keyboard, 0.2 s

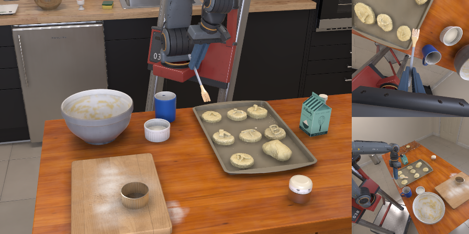R 67 605 1557, -27 92 29, -88 -10 -47, 10. Camera 798, 0 46 89, 100 0 0

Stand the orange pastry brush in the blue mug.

> a23 r20 s5 i6 q4 j3 x10
